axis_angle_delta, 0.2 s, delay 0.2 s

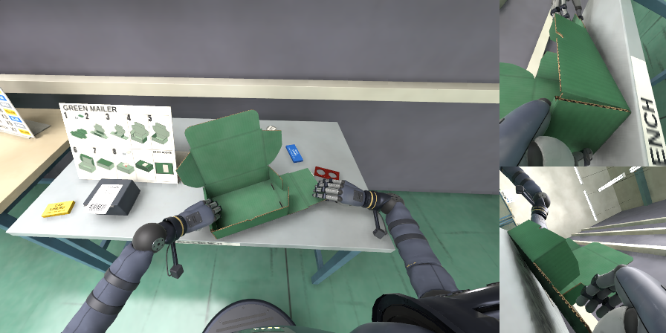R 451 -328 48, 56 65 -52, -8 66 74, 42, tips 15 18 124, 21 75 126, 4 75 125, -12 75 121, -28 77 109. L 451 73 20, 53 -8 -84, -20 95 -22, 4, tips 15 -50 122, 21 -67 125, 4 -70 124, -13 -72 122, -27 -75 109. Base. Head -10 48. Camera 125 -14 623, 66 -12 -74, -17 -98 0

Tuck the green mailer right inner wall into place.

right position: 0.1 0.0 -0.1; rotation: 0.25 0.93 -0.26 0.1; gripper: 2.9; thumb: 0.0 0.6 0.0; index: 0.0 -0.7 0.0; middle: 0.0 -0.6 0.0; ring: 0.0 -0.6 0.0; little: 0.0 -0.6 0.0
left position: 0.0 0.1 -1.5; rotation: 0.56 -0.83 0.04 2.3; gripper: 0.0; thumb: 0.4 -2.8 -1.7; index: -0.1 1.5 -0.4; middle: 0.0 0.6 -0.2; ring: 0.0 0.4 -0.1; little: 0.0 0.0 0.0
base: 0.0 0.0 0.0
head: 0.1 0.0
